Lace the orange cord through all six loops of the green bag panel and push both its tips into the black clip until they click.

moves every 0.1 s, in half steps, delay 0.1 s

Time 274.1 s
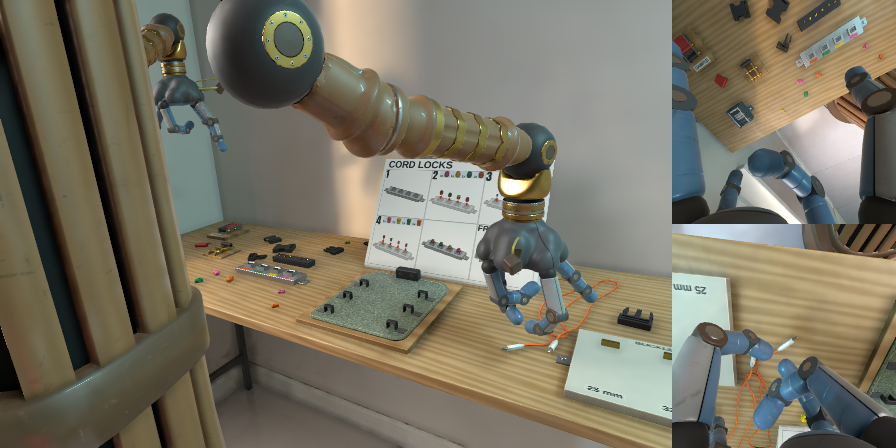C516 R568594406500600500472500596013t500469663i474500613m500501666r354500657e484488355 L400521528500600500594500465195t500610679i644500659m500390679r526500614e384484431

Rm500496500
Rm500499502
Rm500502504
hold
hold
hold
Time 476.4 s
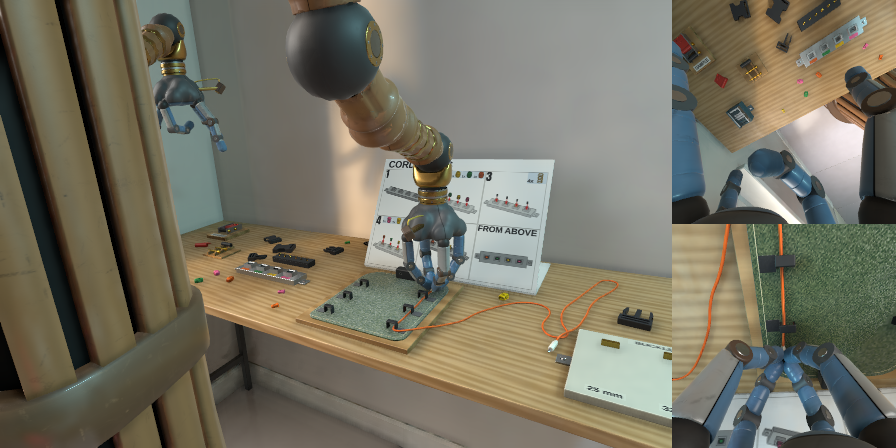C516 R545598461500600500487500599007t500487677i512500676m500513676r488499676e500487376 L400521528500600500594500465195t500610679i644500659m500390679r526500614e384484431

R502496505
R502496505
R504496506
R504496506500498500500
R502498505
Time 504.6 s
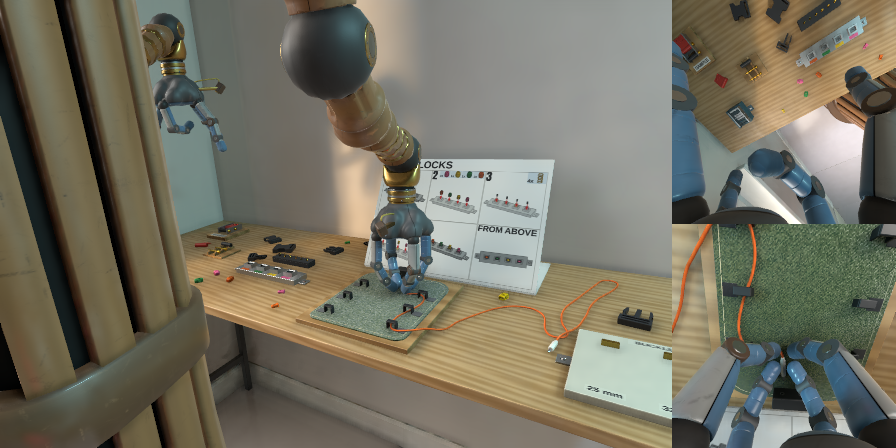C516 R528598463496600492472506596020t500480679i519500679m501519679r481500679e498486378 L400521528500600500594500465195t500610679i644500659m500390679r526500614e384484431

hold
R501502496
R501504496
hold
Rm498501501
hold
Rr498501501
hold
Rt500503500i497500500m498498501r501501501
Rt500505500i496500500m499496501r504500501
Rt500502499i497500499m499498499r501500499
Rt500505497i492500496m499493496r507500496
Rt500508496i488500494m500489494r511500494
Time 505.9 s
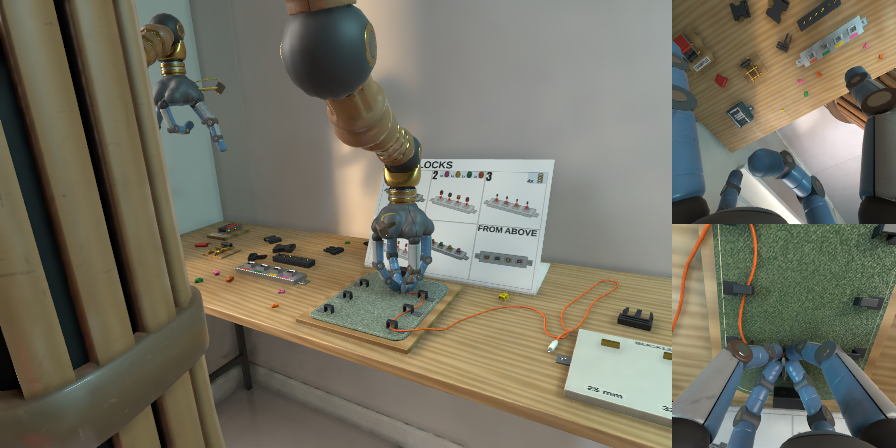C516 R529598463496600493472506596013t500484679i516500679m500516679r484500679e499486378 L400521529500600500594500465195t500610679i644500659m500390679r526500614e384484431

Rt500507497i491500495m500491496r509500496
R501500498501500498500t500503499i497500499m500496499r504501499
Ri497500498m500496498r504501498
R499500497i497500499m500497499r503501499
Rm500497498
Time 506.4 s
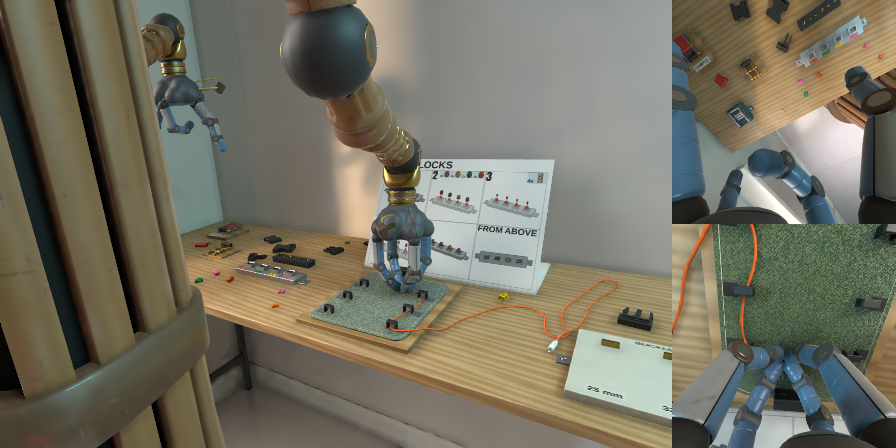C516 R529599463496600492472506596005t500487677i511500676m500512677r488499676e498486378 L400521528500600500594500465195t500610679i644500659m500390679r526500614e384484431

hold
Rm500496498
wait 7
R501500498
R501498498
R501496498500502500500
R500496500
R500496500500502500500
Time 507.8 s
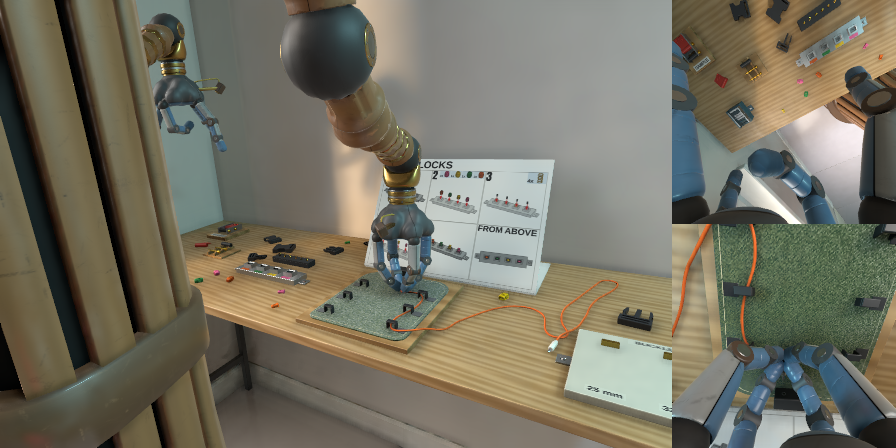C516 R529599463496600492473506596006t500487677i511500677m500512677r488499677e498487378 L400521529500600500594500465195t500610679i644500659m500390679r526500614e384484431

R500494500500502500500
R500494500500504500500i496500498r504501498
R500496500502506501500t500503498i495500497m500495497r505501497
R499496502503506499500t500504498i494500497m500493497r506501497
R499496502t500505498i493500496m500492496r507501496
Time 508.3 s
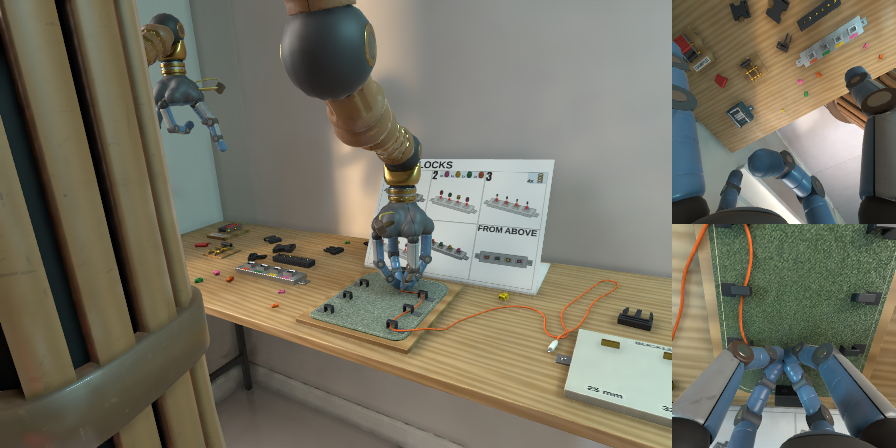C516 R529598463496600493477506597005t500487677i511500677m500512677r488499677e498487378 L400521529500600500594500465195t500610679i644500659m500390679r526500614e384484431

R500498500501504498500i492500496r508501496
R500498500t500498502i504500502m500503502r497501502
hold
hold
hold
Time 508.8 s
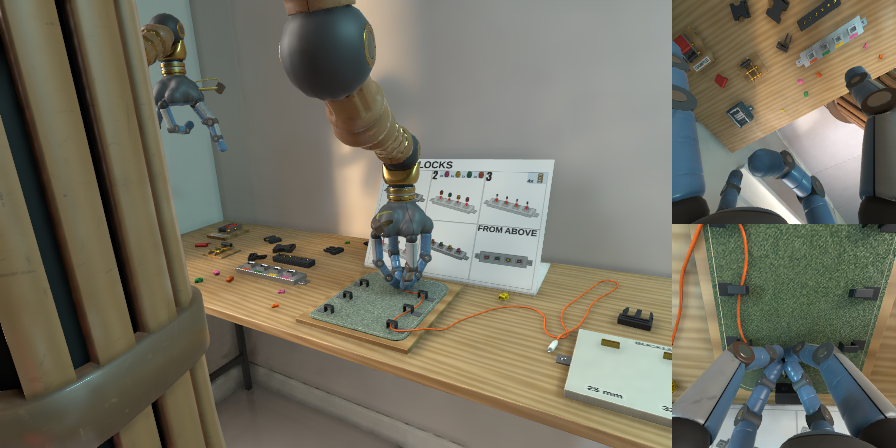C516 R529597464497600494479506598009t500486679i514500678m500514679r486500678e498487378 L400521529500600500594500465195t500610679i644500659m500390679r526500614e384484431

hold
hold
hold
hold
hold
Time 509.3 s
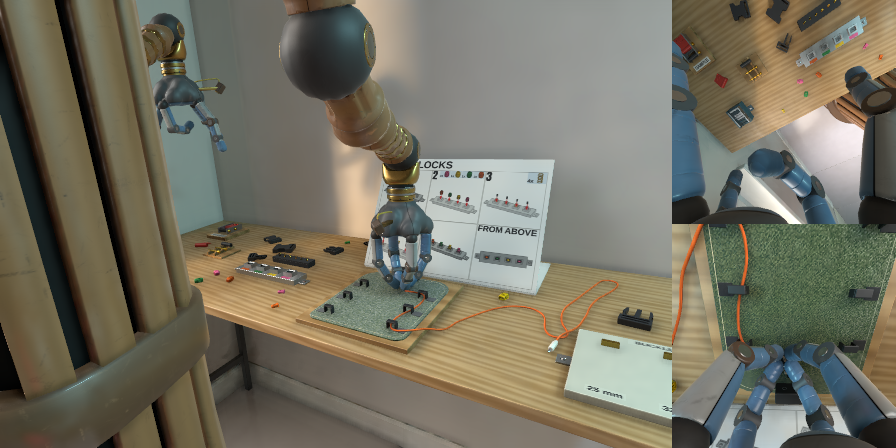C516 R529597464497600494479506598009t500486679i514500678m500514679r486500678e498487378 L400521529500600500594500465195t500610679i644500659m500390679r526500614e384484431

hold
hold
hold
hold
hold
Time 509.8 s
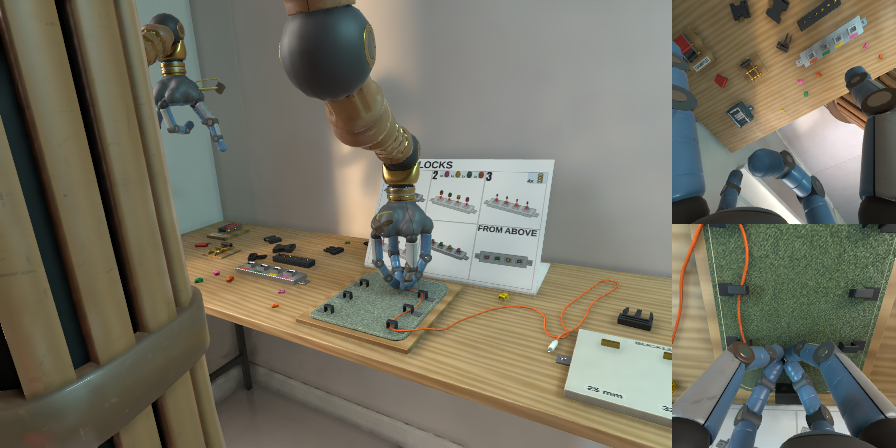C516 R529597464497600494479506598009t500486679i514500678m500514679r485500679e498487378 L400521529500600500594500465195t500610679i644500659m500390679r526500614e384484431

hold
hold
hold
hold
hold
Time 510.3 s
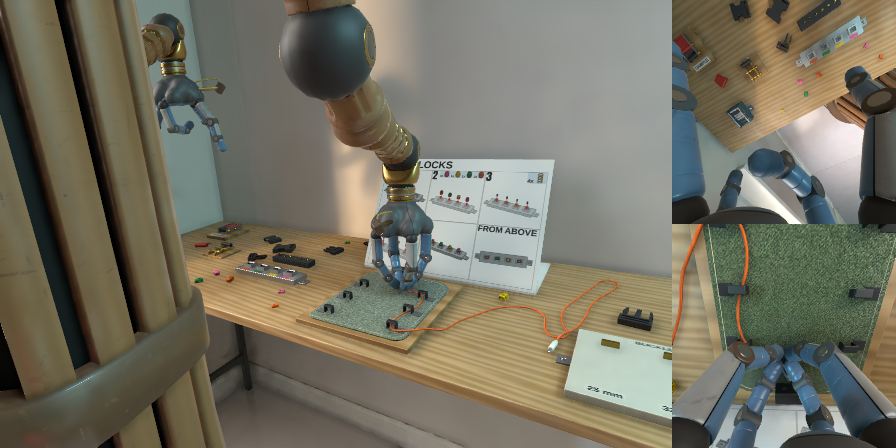C516 R529597464497600494479506598009t500486679i514500678m500514679r485500679e498487378 L400521529500600500594500465195t500610679i644500659m500390679r526500614e384484431

hold
hold
hold
hold
hold
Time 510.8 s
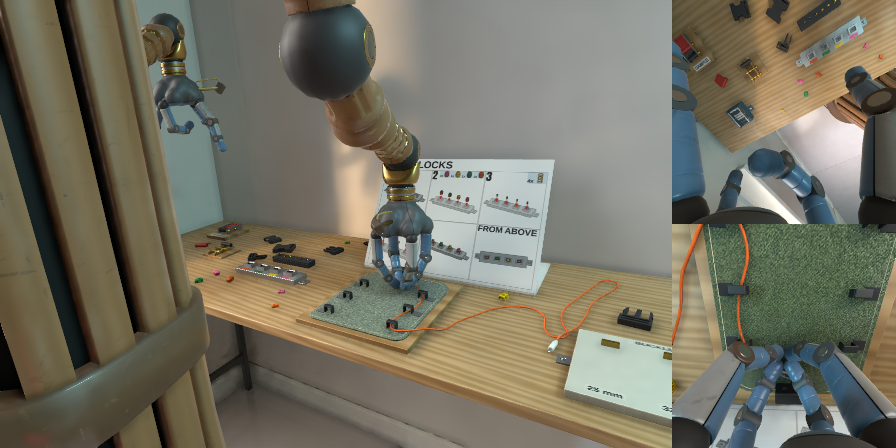C516 R529597464497600494479506598009t500486679i514500678m500514679r485500679e498487378 L400521529500600500594500465195t500610679i644500659m500390679r526500614e384484431

R501492498
R501482498
R499476497
R499472497502498501500
R501480496502486501500
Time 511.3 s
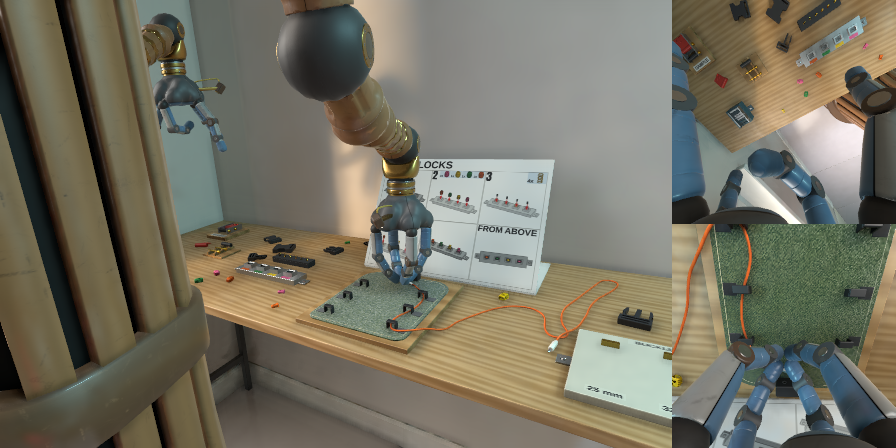C516 R529594464497600494479505598009t500486679i514500678m500514679r485500679e498487376 L400521529500600500594500465195t500610679i644500659m500390679r526500614e384484431

R505490498500474500500
R506494500500468500500
R506494500502466501500
R504496500502464501500
R503496497502466501500
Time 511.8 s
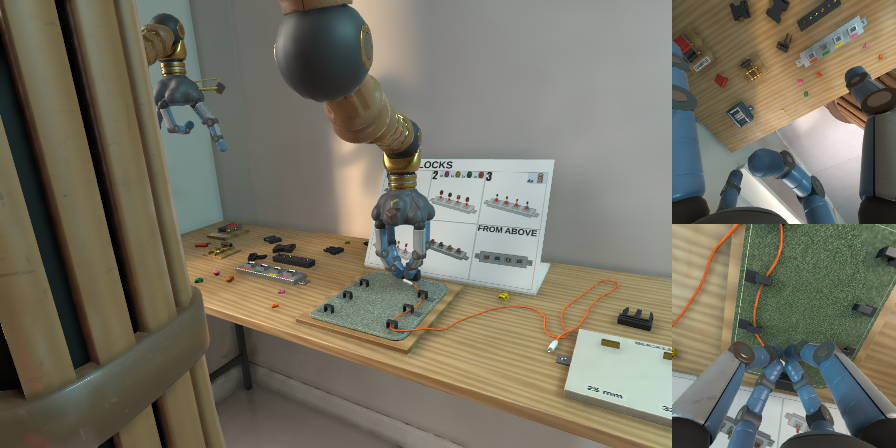C516 R530591464498600494457504590009t500486679i514500678m500514679r485500679e497487375 L400521529500600500594500465195t500610679i644500659m500390679r526500614e384484431

R503494497502466501500
R503494497502466501500
R503496499500466500500
R504496500500466500500
R504496500502466501500
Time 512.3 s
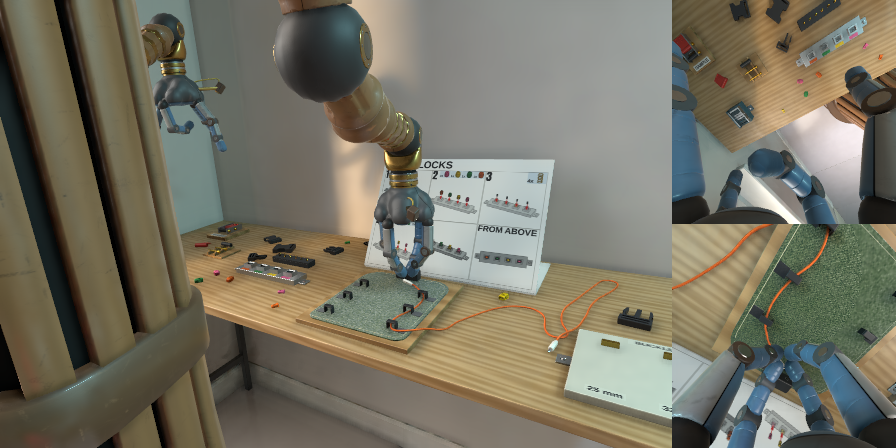C516 R531590464499600495427503568009t500486679i514500678m500514679r485500679e497487374 L400521528500600500594500465195t500610679i644500659m500390679r526500614e384484431

R505494498502466501500
R505494498502466501500
R505496498502466501500
R505496498502466501500
R505494498503466499500
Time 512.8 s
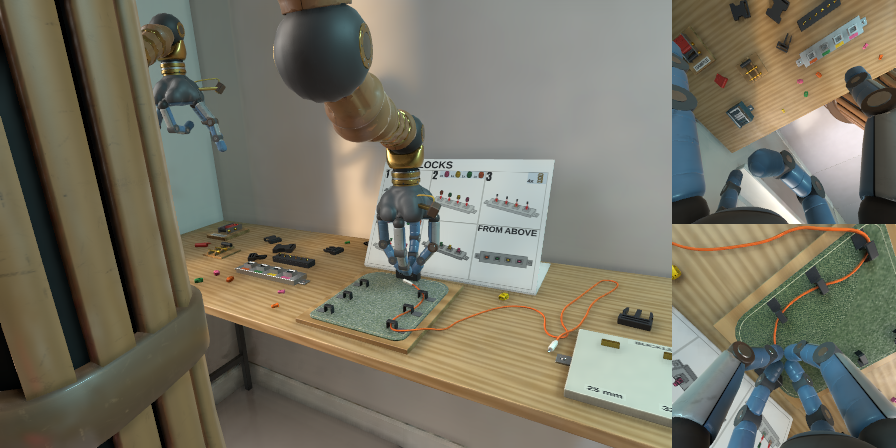C516 R532589464500600496410501543009t500486679i514500678m500514679r485500679e497487374 L400521529500600500594500465195t500610679i644500659m500390679r526500614e384484431

R505494498503466499500
R503496497502466501500
R505496498502468501500
R504496500500468500500
R504496500500466500500
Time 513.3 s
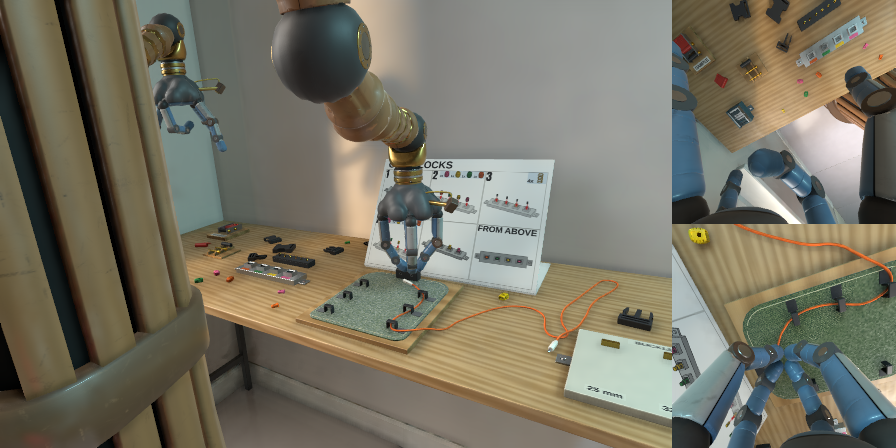C516 R534588464500600498400501509009t500485679i514500678m500514679r485500679e496487373 L400521528500600500594500465195t500610679i644500659m500390679r526500614e384484431

R504494500502466501500
R505494498502466501500
R505496498502466501500
R505496498502466501500
R505494498502468501500
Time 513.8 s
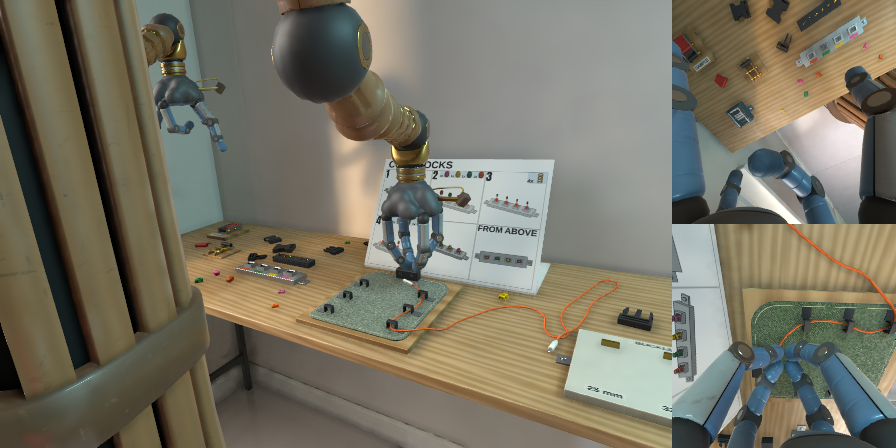C516 R535587464500600499403500475009t500486679i514500678m500514679r485500679e497487373 L400521529500600500594500465195t500610679i644500659m500390679r526500614e384484431

R503496497502474501500
R501498498503480499500
R501498498501490498500
R501498498500498500500
hold
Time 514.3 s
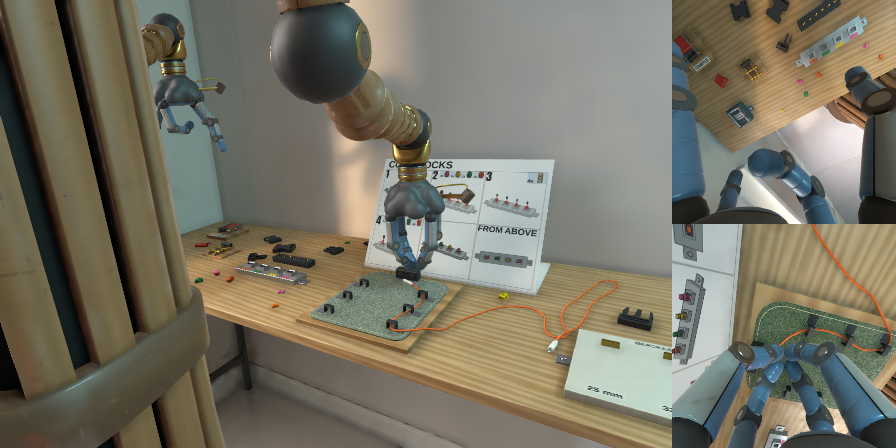C516 R536586464501600500409500458009t500486679i514500678m500514679r485500679e496487372 L400521528500600500594500465195t500610679i644500659m500390679r526500614e384484431

hold
Rt500495502i507500503m500505502r493500503
Rt500474508i536500510m500525508r464500510
Rt500445509i579500506m500560509r421500506
Rt500423500i610500484m500577501r391500484
Rt500436493i589500476m500570492r411500476
